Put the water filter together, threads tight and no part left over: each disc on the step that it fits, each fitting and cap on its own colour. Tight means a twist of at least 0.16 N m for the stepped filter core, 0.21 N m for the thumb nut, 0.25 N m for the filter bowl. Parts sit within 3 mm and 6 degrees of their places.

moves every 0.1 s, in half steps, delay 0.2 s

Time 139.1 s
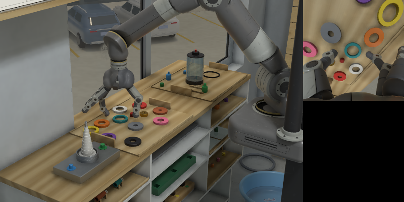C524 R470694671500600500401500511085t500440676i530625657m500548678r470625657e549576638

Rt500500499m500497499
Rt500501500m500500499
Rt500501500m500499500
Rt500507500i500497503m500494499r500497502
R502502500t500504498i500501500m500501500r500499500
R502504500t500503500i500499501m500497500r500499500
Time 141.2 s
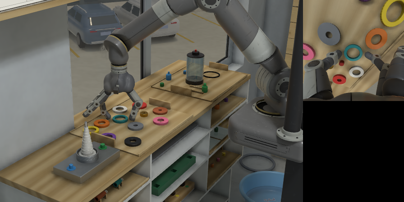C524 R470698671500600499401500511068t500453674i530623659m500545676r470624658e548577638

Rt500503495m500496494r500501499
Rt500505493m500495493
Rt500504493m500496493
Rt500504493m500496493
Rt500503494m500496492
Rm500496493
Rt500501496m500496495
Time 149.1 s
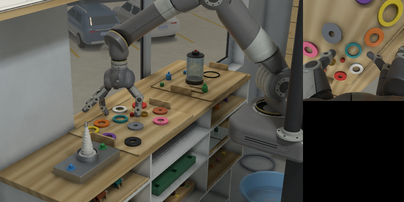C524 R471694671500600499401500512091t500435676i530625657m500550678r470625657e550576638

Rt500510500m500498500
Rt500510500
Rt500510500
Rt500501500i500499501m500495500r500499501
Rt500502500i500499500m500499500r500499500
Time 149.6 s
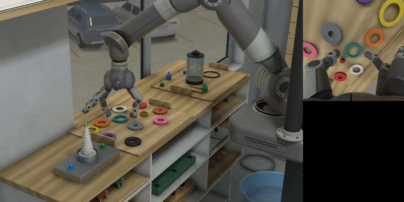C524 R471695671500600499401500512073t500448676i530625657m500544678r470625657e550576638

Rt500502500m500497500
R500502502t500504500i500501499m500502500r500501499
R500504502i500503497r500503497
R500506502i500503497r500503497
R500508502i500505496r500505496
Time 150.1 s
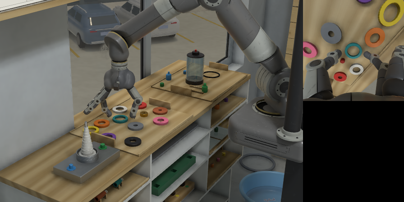C524 R471695671500600499401500512066t500453676i530621661m500542678r470621661e550576639

R500508500i500503497r500503497
R500508500
R500508500i500504496r500505496
R500508500i500503497r500505496
R500508500i500503497
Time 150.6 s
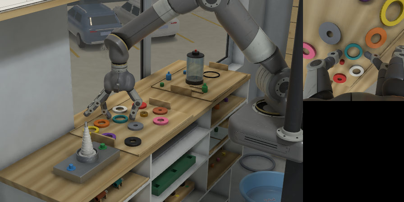C524 R471697672500600499401500512066t500454676i530620661m500543678r470620661e549577639

R500500500
Ri500503497
R500500500i500503497
Ri500503497
Ri500503497
hold
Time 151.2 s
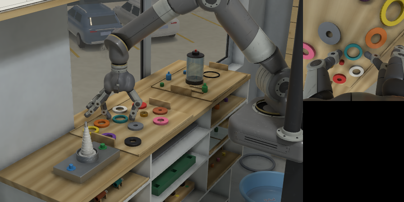C524 R471697672500600499401500512066t500454676i530616664m500543678r470625657e548577639

Ri500505496
R502502498500500502500i500506495
hold
Ri500505496
Ri500505496
Ri500505496
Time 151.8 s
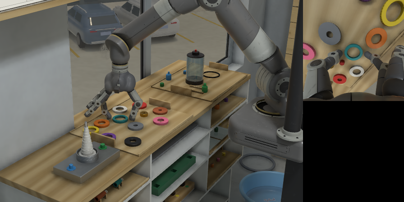C524 R471697671499600499401499512066t500455676i530619662m500544678r470625657e549577639

Ri500503497
Rt500505500m500495500
hold
Rm500495500
Rt500505500m500495500
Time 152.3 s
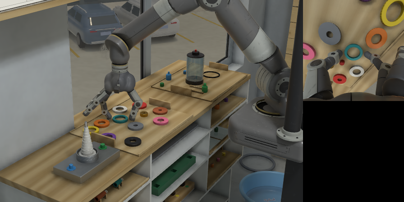C524 R471697671499600499401499511063t500455676i530624658m500542678r470625657e549577639

Rt500505500m500495500
Rt500505500m500495500
Rt500505500m500495500
Rt500506500m500495500
Rt500503499i500499501m500496499r500499501
Rt500505499i500495504m500492498r500496503
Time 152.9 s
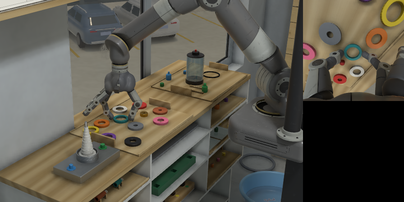C524 R471697671499600499401500512052t500460676i530624657m500535679r470625657e549577639

Ri500493506r500495505
Rt500507499i500492506m500492498r500494505
Ri500493506r500492506
Ri500493505r500494504
Rr500495504
R498500500i500497502r500496503
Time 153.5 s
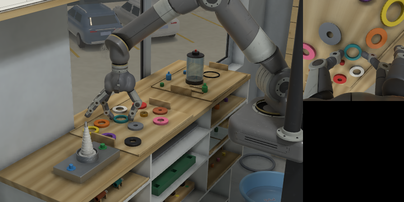C524 R471697671499600499401500512050t500460676i530616664m500534678r470616664e549577639

R498498502
R500494502
R500490500t500506499i500499501
R500486500
R498486500
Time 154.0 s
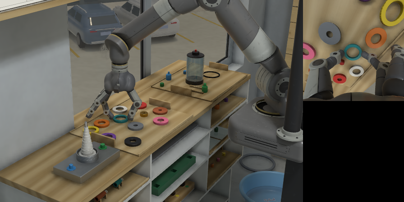C524 R471697671499600499401499512050t500461676i530612667m500534678r470611667e549576639

R500486500
R502486500
R502486500
R500486500
R498488500
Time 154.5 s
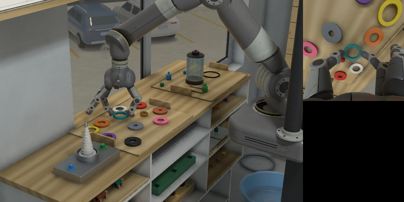C524 R471693671499600499401499512050t500461676i530611668m500534678r470611667e551575639

R500490500
hold
hold
hold
R500492500
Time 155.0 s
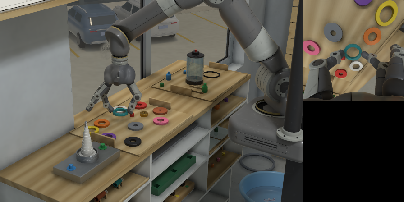C524 R471690671499600499401499512050t500461676i530611668m500534678r470611667e552574639

R502480496
R502472486502494502500
R505466471502488502500
R507466451504482504500
R508468431505474506500
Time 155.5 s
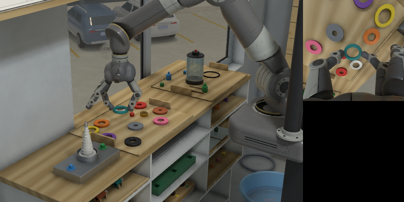C524 R471687670498600500400498510050t500461676i530611668m500534678r470611667e555573639

R509466415507468505500
R510462408507466505500
R510464406507466505500
R510466408509466505500
R508466407509466505500
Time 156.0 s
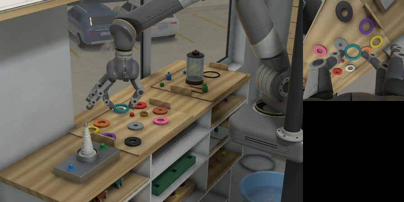C524 R473677650493600504402493484050t500461676i530611668m500534678r470611667e567566635

R507464401508466503500
R501466399508468503500
R493472398508470503500e507502471
R483476401508472501500
R473478404506476501500
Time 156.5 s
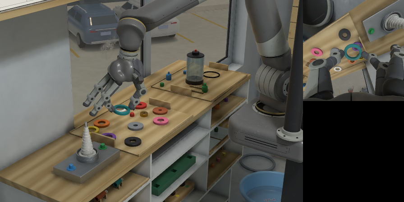C524 R476667623486599508413491452050t500461676i530611668m500534678r470611667e577563631

R465480407504480502500
R462482414504484500500
R460488428502486500500
R460492444500490502500
R456494469500494502500
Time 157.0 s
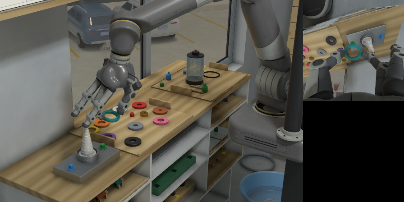C524 R467660594483598511426495433050t500461676i530611668m500534678r470611667e568569619

R454496485500496500500
R454500499e468526483
R458502507
R470504505
R480506504498500498500
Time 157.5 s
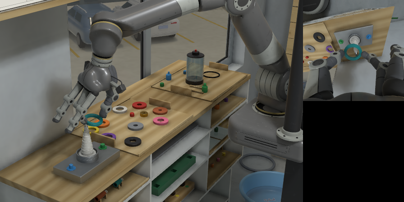C524 R455660588482598511429495429050t500461676i530611668m500534678r470611667e559577613

R490510503495500492500
R496516502491500491500
R496520504491500489500
R498520502490500487500
R496524502490500487500
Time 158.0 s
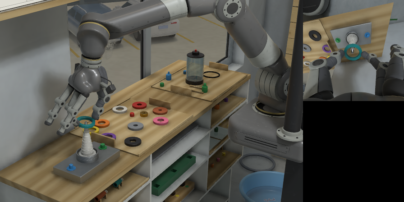C524 R451662588487599508429496430050t500461676i530611668m500534678r470611667e554580614

R496526504492500487500
R498534502495500491500
R498542502495500494500
R498540502t500505499i500501499m500493499r500499500
R500534502t500505499i500499500m500494499r500498501
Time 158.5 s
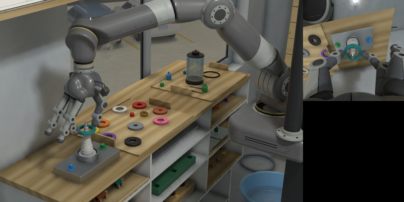C524 R450670589499600501429500430046t500462676i530611668m500532678r470611667e546585615

R500498500t500502501i500514489m500500502r500514489
R500482500t500503501m500499502
Rt500503501m500499502
Rt500504500m500496500
Rt500505500m500495500
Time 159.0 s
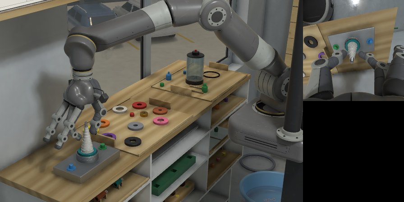C524 R450674589499600499429499430034t500468676i530621660m500526678r470620661e544586616

Rt500505500m500494500
Rt500505500m500495500
Rt500505500m500495500
Rt500505500m500494500
Rt500501500m500502500
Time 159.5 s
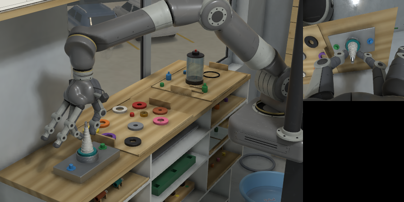C524 R450674589500600500429499430021t500474676i530624657m500519678r470624657e544586616

R506500495t500491500m500515499
R515500490t500480499m500527498
R526498481t500476499m500526499
R537496474t500484500m500515500
R551496466t500493500m500505501
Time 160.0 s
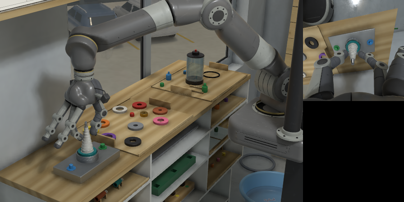C524 R452674588500600499429499430036t500469676i530624657m500529678r470624657e546586616

R560498461
R566498460m500499500
R568500464
R564502481500504498500
R557504502500508498500
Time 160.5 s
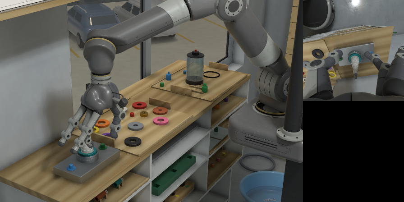C524 R466674579499600499429499430066t500455676i530625657m500544678r470624657e556578614

R546504531500512500500
R541504558500518500500
R539504576498522498500e538472530
R536504589500524498500
R539506594500526500500
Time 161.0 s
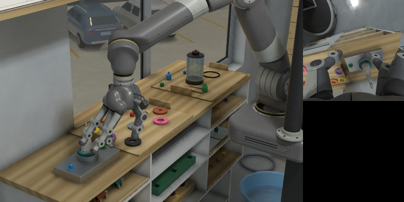C524 R481675583499600499422499437065t500455676i530625657m500543678r470624657e567570619

R541508598500526500500
R534506591502530498500
R525506576502534498500
R512506555502536498500
R502504536502536498500
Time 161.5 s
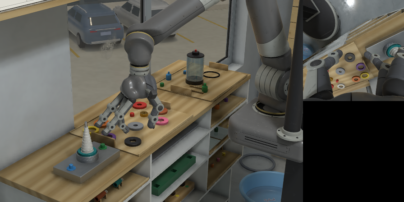C524 R491677611499600499407499462065t500455676i530625657m500543678r470624657e579562631

R493504523502536500500
R490504519500538500500
R490502519500538500500
R488502517500536500500
R488504515500536500500
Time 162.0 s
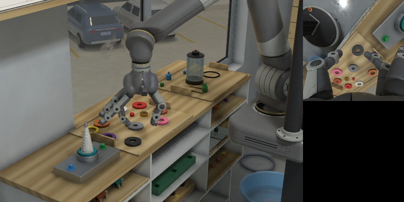C524 R491678620499600499400499494065t500455676i530625657m500543678r470624657e578562631

R488504517502536500500
R490502519500536500500
R492502517500536502500e495504489
R490502517500536502500
R490502517500536500500
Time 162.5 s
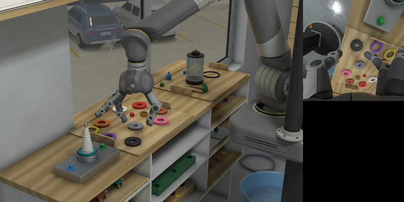C524 R487679626499600500406500533065t500455676i530625657m500543678r470624657e575564629

R490502519500536500500
R490500517500536500500
R490500517500536500500
R490502517500536500500
R492504517500536500500
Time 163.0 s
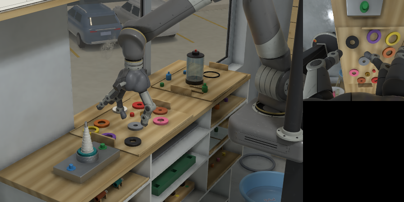C524 R485679630499600500421499562065t500455676i530625657m500543678r470624657e573565628

R492502517502536500500
R490502517502536500500
R490504517500536502500
R490504517500536502500
R492504517500536500500
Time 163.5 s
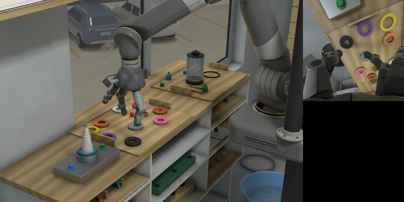C524 R482680635500600501448499585065t500455676i530625657m500543678r470624657e570566626

R490504517500536500500
R490502517500536500500
R488500517500536500500e488510485
R486502516500536502500
R483504510500536502500
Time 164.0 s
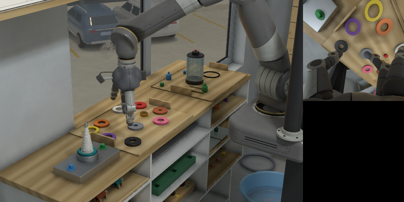C524 R479681640500600501481499598065t500455676i530625657m500543678r470624657e567568624

R479502508502536502500
R477504507502536502500
R475504507500536502500
R473504507500538502500
R475504507500536502500
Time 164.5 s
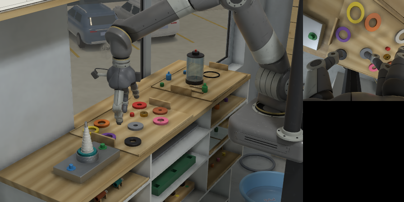C524 R474682643499600502517498598065t500455676i530625657m500543678r470624657e562572619

R474504505500536502500
R472504505500536502500
R472504505500536502500
R474504503500536502500
R474504503500536504500
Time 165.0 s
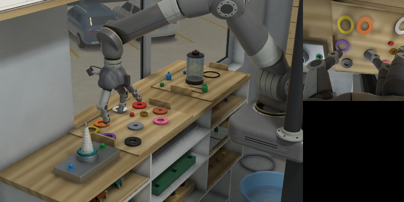C524 R467683645499600503551498586065t500455676i530625657m500543678r470624657e555578615

R472504505500536504500
R475502507500536502500
R475502507498536502500
R475504507498532502500e478526486
R476508505500528502500
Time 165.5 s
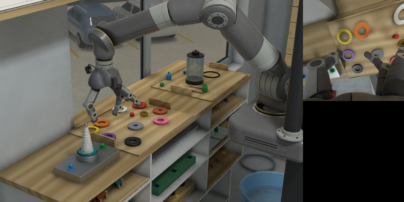C524 R460684646498600504578499562065t500455676i530625657m500543678r470624657e549585612

R474510503500524502500
R466510504500518502500
R466514506500510502500
R472520503500504502500
R482522502500502502500
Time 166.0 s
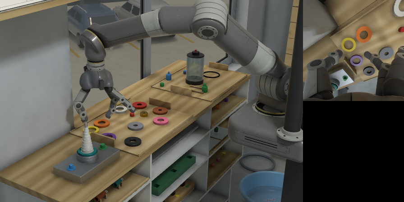C524 R452686647497600504592501540065t500455676i530625657m500543678r470624657e542592609

R494522501
R498518500
R502512500
R502506502
hold
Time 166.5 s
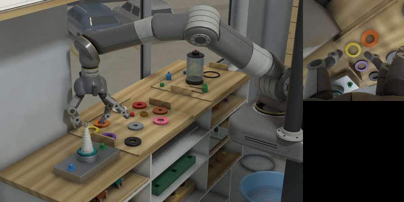C524 R448692647497600504593501538065t500455676i530625657m500543678r470624657e538597609

R500500500
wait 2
R500502500
R498504500498500498500
R498506500
R500508502500500498500
R500508500500500496500
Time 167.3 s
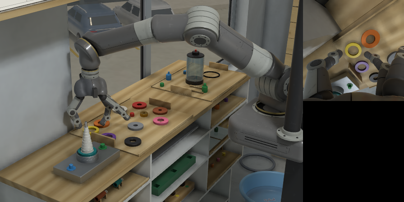C524 R448693647497600503593501538065t500455676i530625657m500543678r470624657e537598610

R500508500500500496500
R502510502
R504510498
R502510498
R500510500
